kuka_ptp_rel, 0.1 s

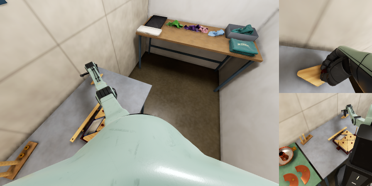R joints -33 53 37 -4 -53 7, 761 442 850, 0 0 -100, 89 45 0, 8, tips 19 39 149, 31 67 150, 8 65 149, -13 49 72. Torso joints 618. Base. Camera 99 -1 1584, 54 -1 -84, -1 -100 0

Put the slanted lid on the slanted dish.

GRIP(0.0)
SET_thumb({thumb_x 0.4, thumb_y 1.8, thumb_z -0.4})
SET_ring({ring_x 0.0, ring_y 0.3, ring_z -1.9})
